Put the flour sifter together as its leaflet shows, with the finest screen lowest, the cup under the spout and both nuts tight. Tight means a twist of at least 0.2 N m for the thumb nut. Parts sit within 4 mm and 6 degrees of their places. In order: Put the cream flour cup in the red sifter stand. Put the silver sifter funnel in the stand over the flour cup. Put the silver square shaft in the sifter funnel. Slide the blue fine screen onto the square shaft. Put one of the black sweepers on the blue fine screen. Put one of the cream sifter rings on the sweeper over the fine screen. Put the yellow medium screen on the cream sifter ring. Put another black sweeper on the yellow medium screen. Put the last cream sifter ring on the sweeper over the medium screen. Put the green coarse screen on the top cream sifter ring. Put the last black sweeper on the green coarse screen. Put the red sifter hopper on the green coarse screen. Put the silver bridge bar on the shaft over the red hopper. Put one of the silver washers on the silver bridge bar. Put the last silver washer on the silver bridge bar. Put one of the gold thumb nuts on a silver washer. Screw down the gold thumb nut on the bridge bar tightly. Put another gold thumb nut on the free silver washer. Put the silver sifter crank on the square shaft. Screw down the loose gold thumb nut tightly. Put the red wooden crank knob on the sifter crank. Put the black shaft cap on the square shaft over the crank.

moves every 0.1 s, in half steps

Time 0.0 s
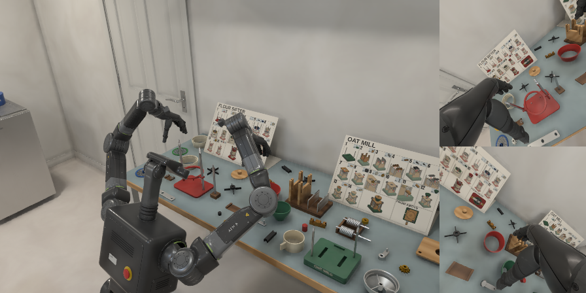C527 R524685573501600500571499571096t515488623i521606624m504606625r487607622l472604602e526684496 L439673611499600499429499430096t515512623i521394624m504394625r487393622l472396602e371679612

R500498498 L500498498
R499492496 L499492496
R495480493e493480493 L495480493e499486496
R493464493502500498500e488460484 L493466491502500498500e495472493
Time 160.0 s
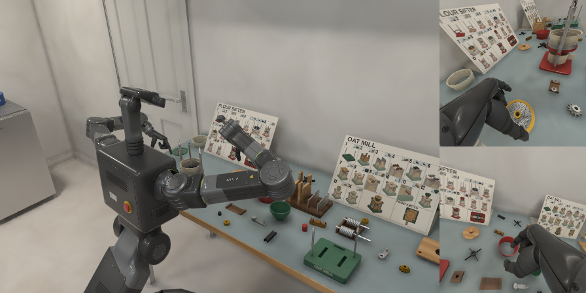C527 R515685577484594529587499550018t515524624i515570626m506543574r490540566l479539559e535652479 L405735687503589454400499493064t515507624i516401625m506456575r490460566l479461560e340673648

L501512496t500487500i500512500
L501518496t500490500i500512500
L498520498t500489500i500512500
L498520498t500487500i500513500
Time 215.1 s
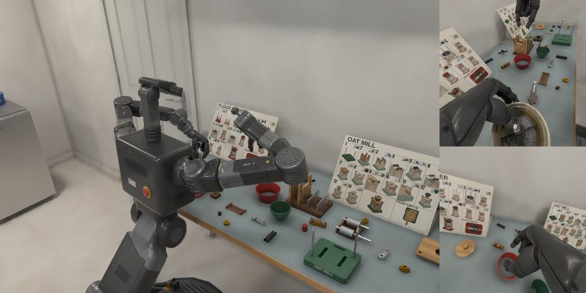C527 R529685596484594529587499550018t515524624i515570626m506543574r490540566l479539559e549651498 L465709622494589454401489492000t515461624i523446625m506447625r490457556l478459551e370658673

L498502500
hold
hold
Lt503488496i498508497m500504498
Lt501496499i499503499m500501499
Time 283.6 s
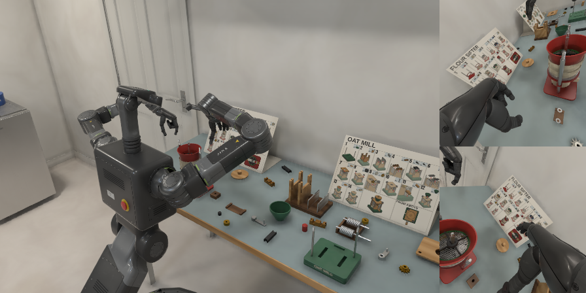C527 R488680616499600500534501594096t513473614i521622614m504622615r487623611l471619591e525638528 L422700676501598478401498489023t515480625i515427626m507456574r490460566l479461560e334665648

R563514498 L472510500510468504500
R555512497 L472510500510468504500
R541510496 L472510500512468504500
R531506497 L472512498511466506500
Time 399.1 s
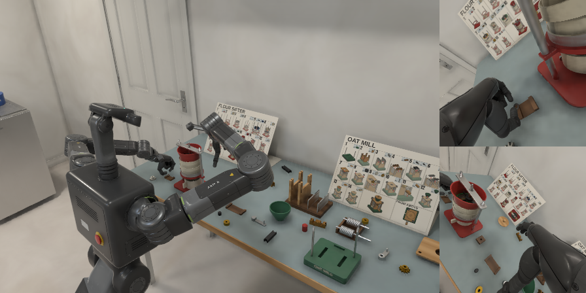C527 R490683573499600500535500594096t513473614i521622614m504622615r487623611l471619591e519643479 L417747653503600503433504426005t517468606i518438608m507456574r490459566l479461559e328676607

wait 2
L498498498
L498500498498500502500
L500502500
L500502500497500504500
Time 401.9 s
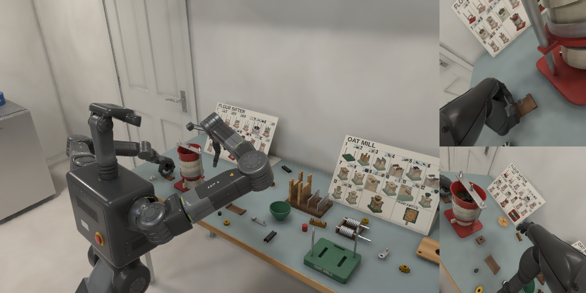C527 R490683573499600500535500594096t513473614i521622614m504622615r487623611l471619591e519643479 L417750653501600501433501426000t517463606i518444608m507456574r490459566l479461559e330677608

Lt500499500i501505500
Lt500498500i500499500
Lt500496500
hold
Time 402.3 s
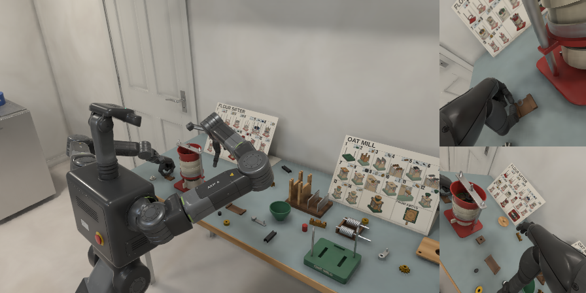C527 R490683573499600500535500594096t513473614i521622614m504622615r487623611l471619591e519643479 L417750653501600501433501426000t517460606i519444608m507456574r490459566l479461559e330677608

Lt500504500i499497500
L501496496t500511501i499492499
L500494498i499492499
L500490498t500509502i499495500
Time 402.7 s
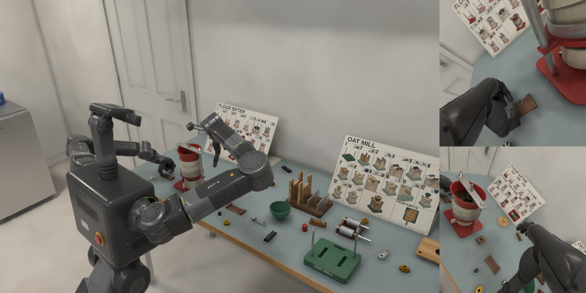C527 R491683573499600500535500594096t513473614i521622614m504622615r487623611l471619591e519643479 L417750653500600501433501426008t517469607i518436607m507456574r490459566l479461559e329677608

L500488498t500504500i500499501
L503486496500498500500t500500499
L503488496500496500500i500501500
L505492493502492500500
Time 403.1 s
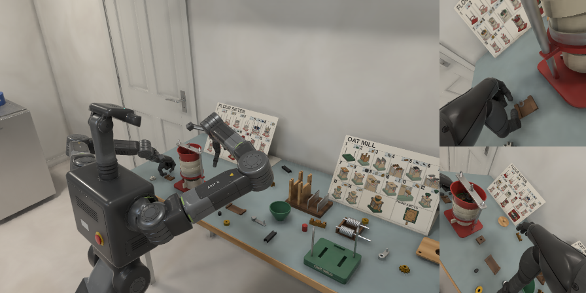C527 R490683573499600500535500594096t513473614i521622614m504622615r487623611l471619591e519643479 L417748653501600501434501425009t517470606i518436608m507456574r490459566l479461559e329676608

L506494489502488498500t500499500e506496503
L508496487502488498500
L508498489502488498500
L506500491502488498500
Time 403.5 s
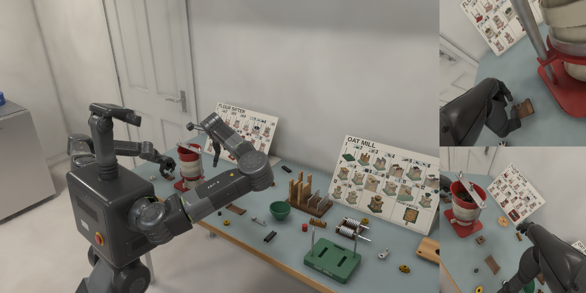C527 R491683573499600500535500594096t513473614i521622614m504622615r487623611l471619591e519643479 L419748651502600503441503419008t517470607i518436608m507456574r490459566l479461559e331676608

L504498490502490498500
L503496492
L503496494500498500500
L503496496500498500500
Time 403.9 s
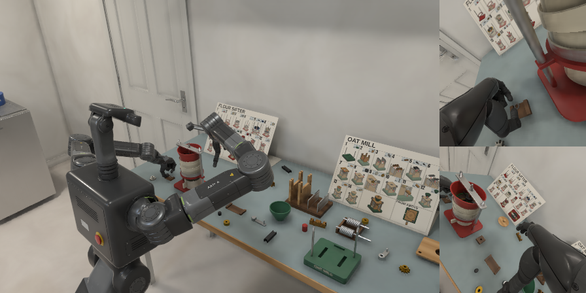C527 R490683573499600500535500594096t513473614i521622614m504622615r487623611l471619591e519643479 L419748650502600503445504417008t517470607i518436608m507456574r490459566l479461559e331677609

hold
L500498498
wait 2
L500498498502500500500
hold
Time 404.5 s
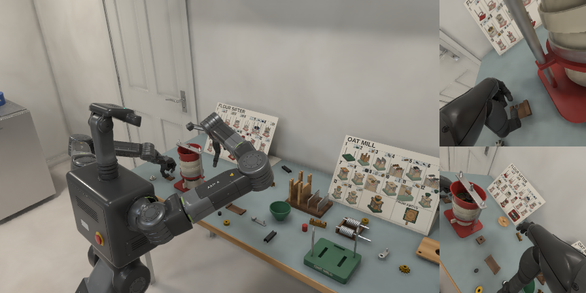C527 R490683573499600500535500594096t513473614i521622614m504622615r487623611l471619591e519643479 L420748650502600504445504417008t517470607i518436608m507456574r490459566l479461559e331677609

L500502498502500498500
L500504498
L500504498
L500504498502500498500
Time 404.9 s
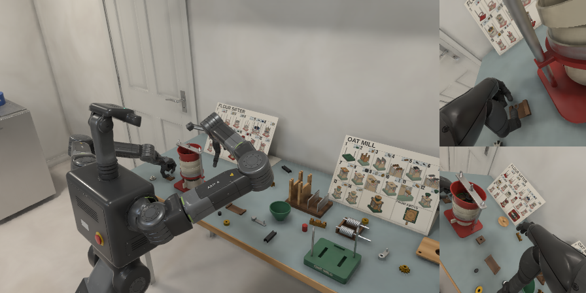C527 R490683573499600500535500594096t513473614i521622614m504622615r487623611l471619591e519643479 L420749650503600504445505417008t517470607i518436608m507456574r490459566l479461559e331677609

L500506498
L500506498
L500504498
L501502496
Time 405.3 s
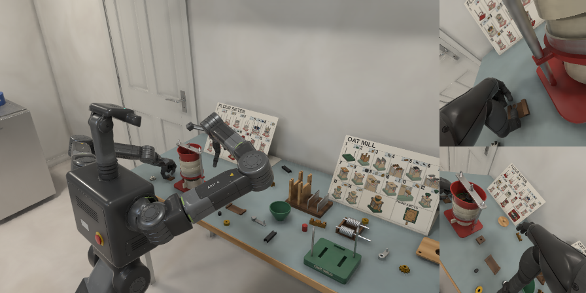C527 R490683573499600500535500594096t513473614i521622614m504622615r487623611l471619591e519643479 L420751651503600505445506417008t517470607i518436608m507456574r490459566l479461559e332678609

hold
L500500498
hold
hold
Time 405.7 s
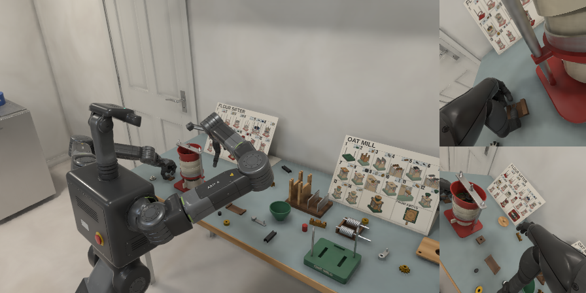C527 R490683573499600500535500594096t513473614i521622614m504622615r487623611l471619591e519643479 L420751651503600505445506417008t517470607i518436608m507456574r490459566l479461559e332678609

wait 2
L500498498
L501498496
L499498496
L497498495
L497498493
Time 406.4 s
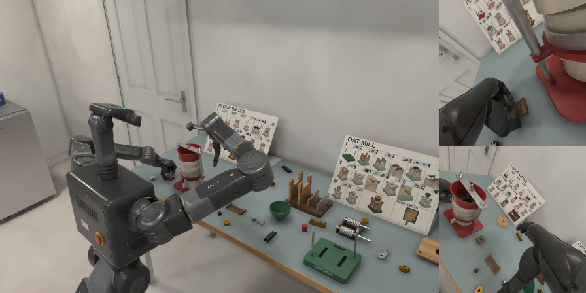C527 R491683573499600500535500594096t513473614i521622614m504622615r487623611l471619591e519643479 L420752650503600505445506417008t517469606i518436608m507456574r490459566l479461559e332678609

L497496491
L497496493
L497496493
L497496493
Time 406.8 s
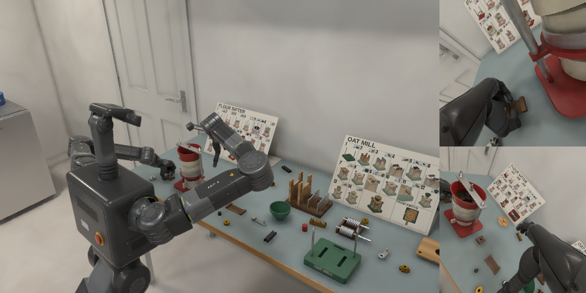C527 R490683573499600500535500594096t513473614i521622614m504622615r487623611l471619591e519643479 L419751649503600505445506417008t517469606i518436608m507456574r490459566l479461559e331678608

L497496493
L497498493
L497498493
hold
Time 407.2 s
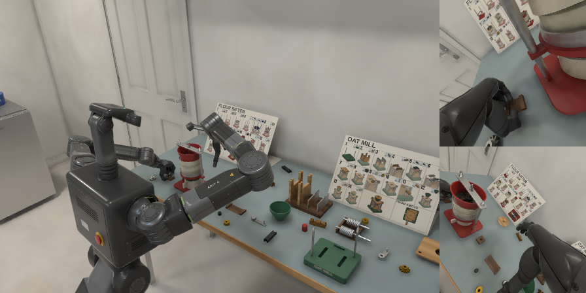C527 R490683573499600500535500594096t513473614i521622614m504622615r487623611l471619591e519643479 L418751648503600505445506417008t517469606i518436608m507456574r490459566l479461559e330678608

hold
hold
L502496500
L503494505
L505494507498502502500
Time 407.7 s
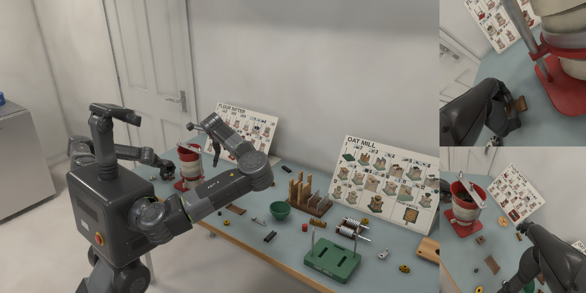C527 R490683573499600500535500594096t513473614i521622614m504622615r487623611l471619591e519643479 L419751649503600505445506417008t517469606i518436608m507456574r490459566l479461559e330678608

L507496507497502504500
L505498505
L504498503
L500498500
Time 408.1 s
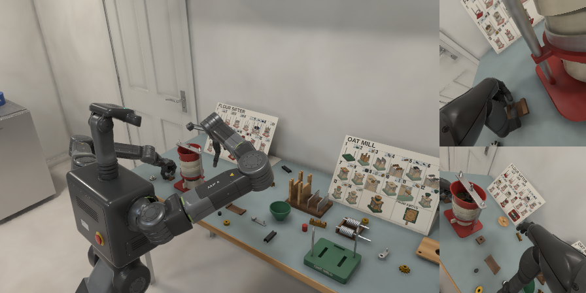C527 R491683573499600500535500594096t513473614i521622614m504622615r487623611l471619591e519643479 L420751650502600504444504417008t517469606i518436608m507456574r490459566l479461559e332678609

hold
L498500498
L500502498
hold
hold
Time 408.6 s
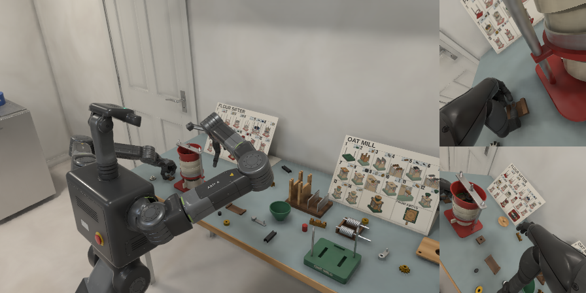C527 R491683573499600500535500594096t513473614i521622614m504622615r487623611l471619591e519643479 L420752651502600504444504417008t517469606i518436608m507456574r490459566l479461559e332678609

hold
hold
L498500498
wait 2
L499500496t501501501
hold
L499498494
L497498493
L497498493
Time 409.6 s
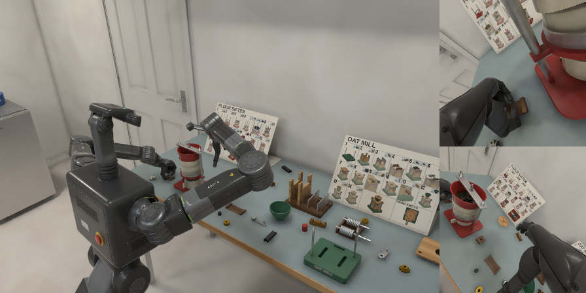C527 R490683573499600500535500594096t513473614i521622614m504622615r487623611l471619591e519643479 L419752650502600504444504417007t518469606i518436608m507456574r490459566l479461559e332678609

L497498493t500502501
L497498493
L497498493
Lt499502501
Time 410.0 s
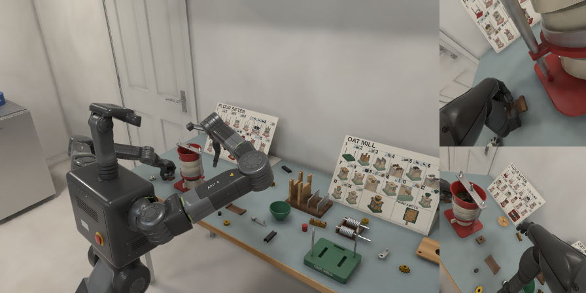C527 R490683573499600500535500594096t513473614i521622614m504622615r487623611l471619591e519643479 L419752649502600504444504417007t518469606i518436608m507456574r490459566l479461559e331678609

hold
Lt499503501
hold
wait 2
L499498496
